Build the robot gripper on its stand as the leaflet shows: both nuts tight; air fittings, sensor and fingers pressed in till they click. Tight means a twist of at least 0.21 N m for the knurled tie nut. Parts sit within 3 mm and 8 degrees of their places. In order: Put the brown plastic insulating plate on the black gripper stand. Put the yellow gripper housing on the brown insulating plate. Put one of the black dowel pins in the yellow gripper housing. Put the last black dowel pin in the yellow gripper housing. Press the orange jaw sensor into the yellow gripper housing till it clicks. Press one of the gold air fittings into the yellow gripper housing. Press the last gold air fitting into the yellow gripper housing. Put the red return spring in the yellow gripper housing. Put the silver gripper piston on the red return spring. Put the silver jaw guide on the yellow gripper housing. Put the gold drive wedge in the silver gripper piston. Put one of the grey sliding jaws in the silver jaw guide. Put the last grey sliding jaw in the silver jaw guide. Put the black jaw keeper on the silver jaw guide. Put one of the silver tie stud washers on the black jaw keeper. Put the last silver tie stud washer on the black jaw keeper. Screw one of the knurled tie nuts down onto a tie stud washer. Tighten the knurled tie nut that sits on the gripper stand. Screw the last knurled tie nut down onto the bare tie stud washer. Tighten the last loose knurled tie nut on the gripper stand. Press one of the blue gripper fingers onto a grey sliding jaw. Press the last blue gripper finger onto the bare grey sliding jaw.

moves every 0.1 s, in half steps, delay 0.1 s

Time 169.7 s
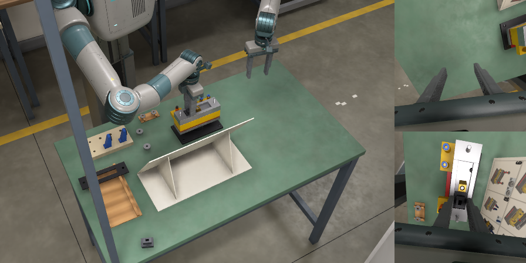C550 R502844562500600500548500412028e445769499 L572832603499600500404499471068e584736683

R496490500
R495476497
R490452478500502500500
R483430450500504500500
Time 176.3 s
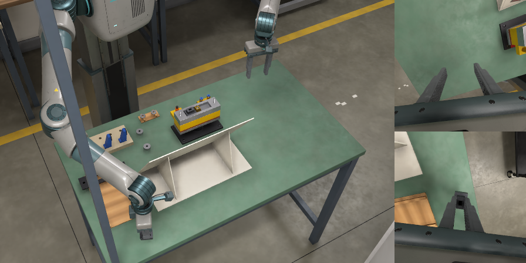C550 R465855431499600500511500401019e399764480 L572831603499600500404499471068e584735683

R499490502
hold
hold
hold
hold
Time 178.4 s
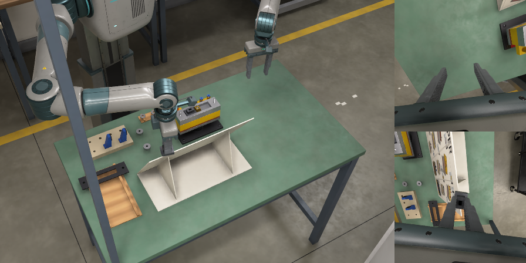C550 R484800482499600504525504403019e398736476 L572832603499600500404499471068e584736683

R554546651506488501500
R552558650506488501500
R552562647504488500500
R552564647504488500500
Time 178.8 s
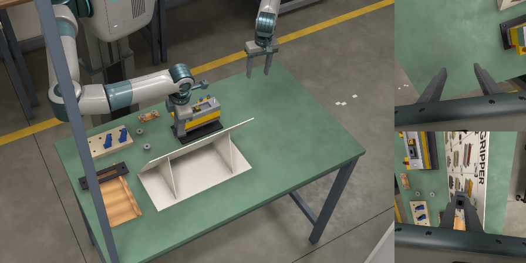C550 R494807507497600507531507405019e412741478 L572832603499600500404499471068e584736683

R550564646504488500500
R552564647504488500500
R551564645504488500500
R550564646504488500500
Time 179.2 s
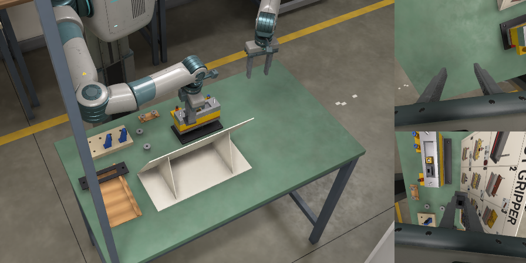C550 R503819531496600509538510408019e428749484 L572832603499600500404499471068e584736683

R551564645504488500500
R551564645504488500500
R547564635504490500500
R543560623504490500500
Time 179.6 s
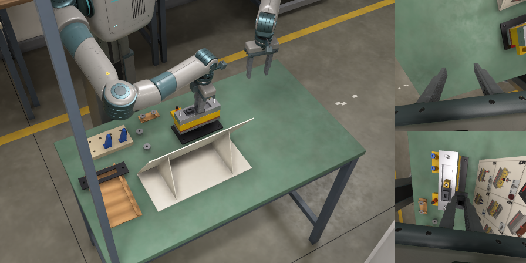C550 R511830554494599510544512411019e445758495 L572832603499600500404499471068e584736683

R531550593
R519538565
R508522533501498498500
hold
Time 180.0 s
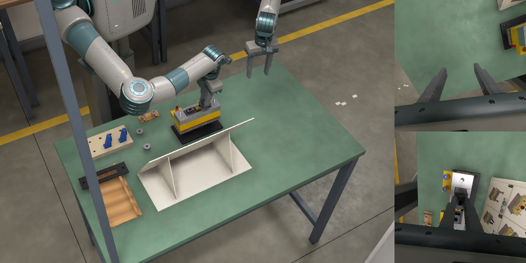C550 R517838570493599512547514413019e457765506 L573832603499600500404499471068e584736683

hold
hold
hold
R499500502
R497502501
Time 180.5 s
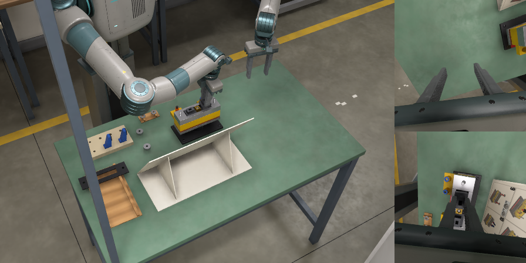C550 R517839570493599512547514413019e458766507 L572832603499600500404499471068e584736683

R497504501
R496506500
R498504496
R500502496498500499500
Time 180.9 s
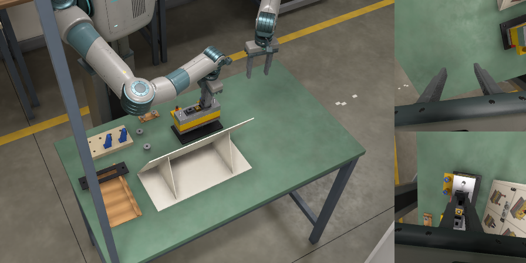C550 R517840571493599512547514413019e458767507 L572832603499600500404499471068e584736683

R500500496491500495500
R497502501485500491500
R496504502479500488500
R495508504481500489500e516488512
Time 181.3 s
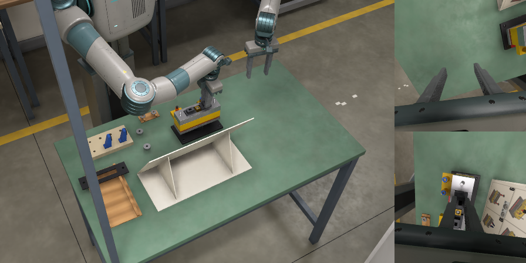C550 R518841570495600508548510413019e458766508 L572832603499600500404499471068e584736683

R495512504
R496512502
R495510501
R496506500
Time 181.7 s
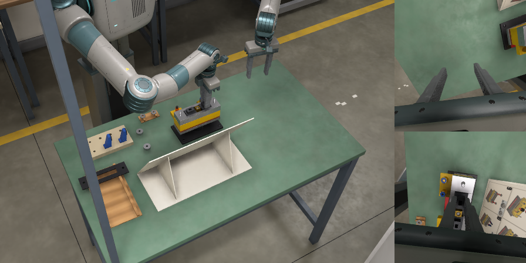C550 R517843571500600500548500412019e460765509 L572832603499600500404499471068e584736683

hold
hold
hold
R497498501499500502500
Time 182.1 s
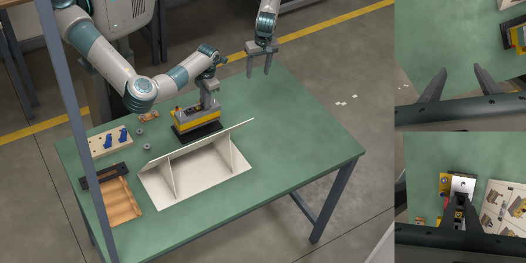C550 R517844571500600500548500412019e460766509 L572832603499600500404499471068e584736683

R497500501499500502515
R497500501500500500510
hold
hold
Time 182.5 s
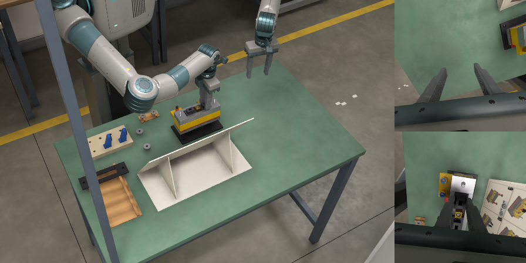C550 R517845571499600500548500412029e460766510 L572832603499600500404499471068e584736683

R497496501
R497488501
R497474501
R497454501
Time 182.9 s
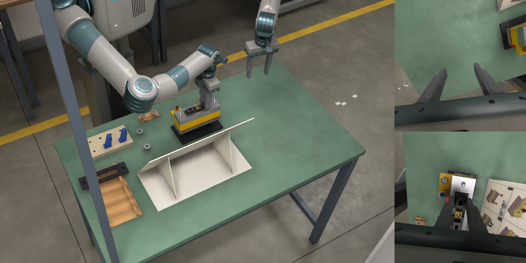C550 R517844571500600500548500412029e460766509 L572832603499600500404499471068e584736683

R497438501
R497440501
R496452500
R496470500
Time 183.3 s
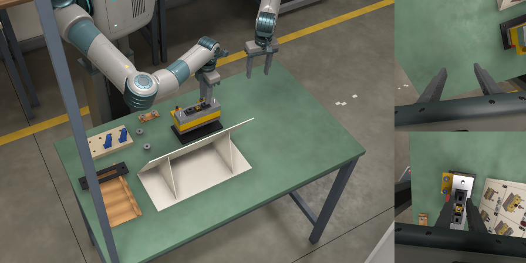C550 R517835571500600500548500412029e460761508 L572832603499600500404499471068e584736683

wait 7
R496498500
hold
hold
B497503500
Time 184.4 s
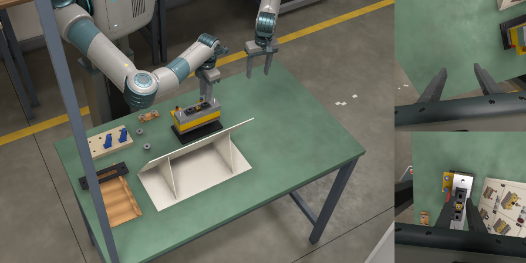C550 R517833571500600500548500412029e461759508 L572832603499600500404499471068e584736683

B489510500
B479521500
L497496510498500499500 B469531500
B462537500
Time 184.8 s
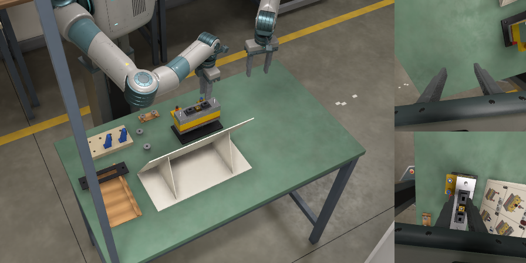C550 R517833575500600501548501412029e461759514 L573832608499600501404500471068e584736689

B460539500
B462538500
B468532499
B477523499
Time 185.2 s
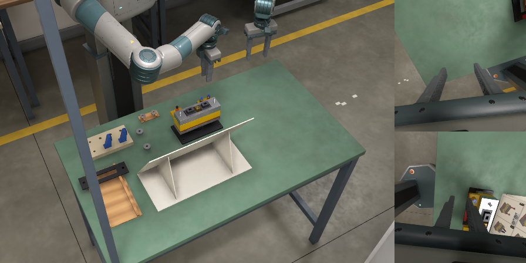C550 R519832602500600499548499412029e463759538 L574831634500600499404499471068e586736713

B488512500
hold
hold
hold
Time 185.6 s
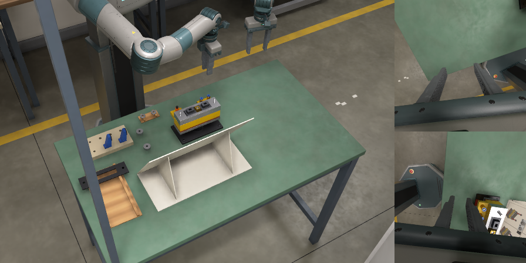C550 R520832610500600499548500412029e463759546 L575831642500600499404499471068e587736720

hold
hold
hold
hold
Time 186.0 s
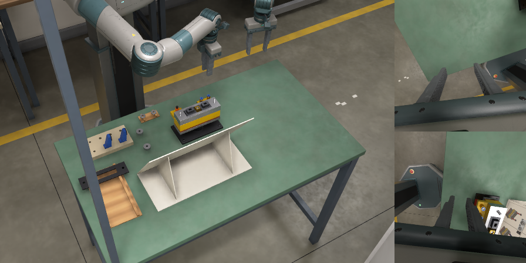C550 R520833609500600500548500412029e463759546 L575832642500600500404500471068e586736721

hold
hold
hold
hold
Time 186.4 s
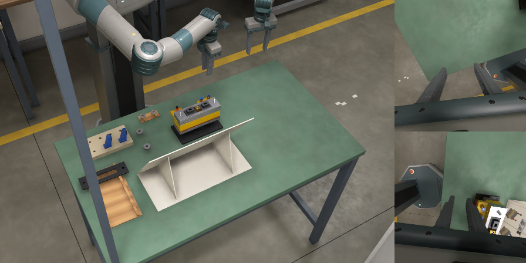C550 R520833609500600500548500412029e463759546 L575832641500600500404500471068e586736721

R496498500
R487498490
R473500475
R449502449
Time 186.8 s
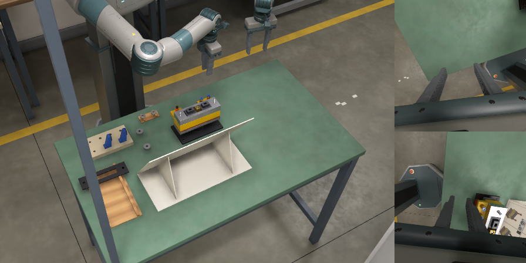C550 R520833609500600500548500412029e463759546 L575832642500600500404500471068e586736721

R424504424
R405506401
R392506389500502500500
R386506383
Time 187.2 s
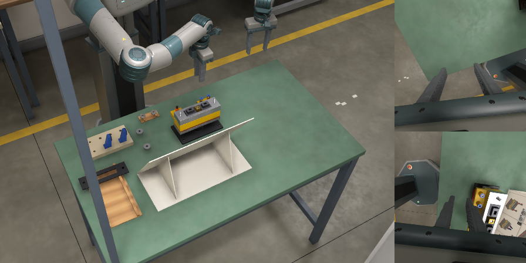C550 R511833600500600500548500412029e451759536 L575832642500600500404499471068e586736721

R384506382500502500540
R382506381500502500540
R382510381499500502531e343482443
R384520382e343486455
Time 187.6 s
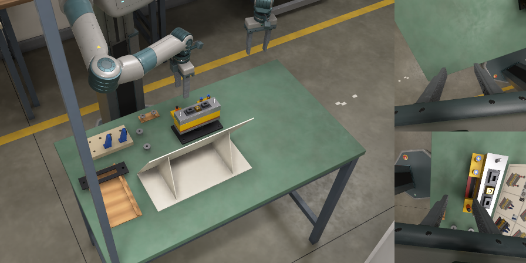C550 R491835578501600500547500412069e427758523 L575831642500600500404500471068e586736721

R386532383499500502500e345490468
R387542386e345498479
R388546387500502500500e350496490
R388550387
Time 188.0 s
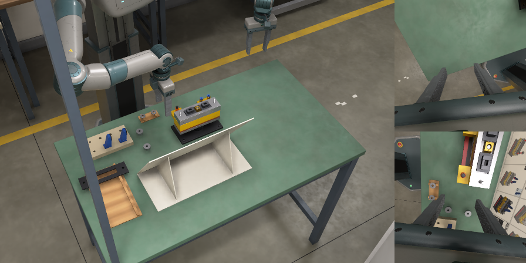C550 R473839559500600500547500412076e400756517 L575831642500600500404500471068e586736721

R389550385500502500500
R389552385
R388552387
R388552387
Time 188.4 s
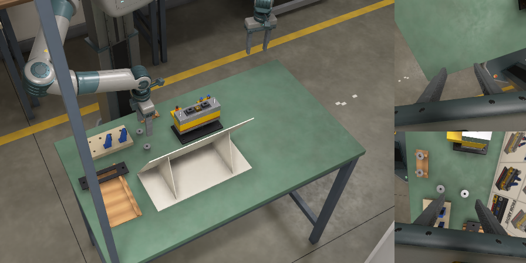C550 R455848540500600500546500411076e376755517 L575831642500600500404500471068e586735721

R388550387e406488521
R391550386
R393550387498502499500
R397550392
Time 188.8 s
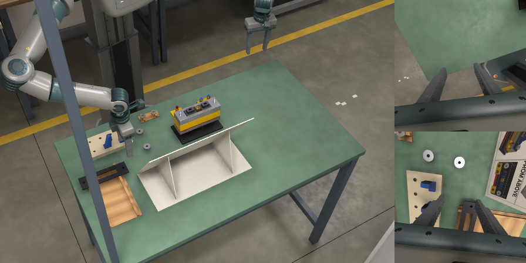C550 R437857521500600501546501411076e359754520 L575831641500600500404500471068e586736721

R406548404
R426538425
R449528449
R471514471
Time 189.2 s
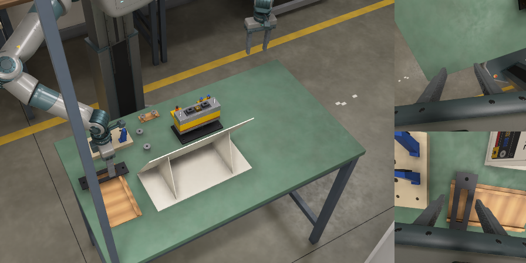C550 R423864505500600501545500411076e350754524 L575831641500600500404500471068e586736721

hold
R495500497
hold
hold
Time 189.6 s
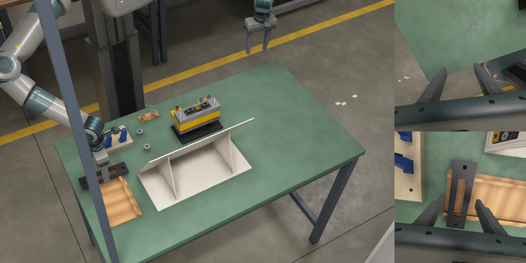C550 R418867500501600500545500411076e349755524 L575831641500600500404500471068e586736721

hold
hold
R502498504
hold
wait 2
